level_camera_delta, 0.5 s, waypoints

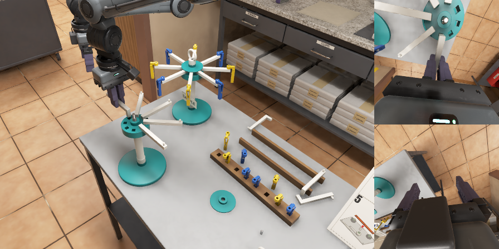R -371 570 962, -9 100 -3, -39 0 92, 94. L -212 551 700, -1 100 0, -73 0 -68, 11. Base. Camera 1594, 0 68 73, 100 0 0

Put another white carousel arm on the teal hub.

R501500500500500499500 L500508500500500500489 B500500500
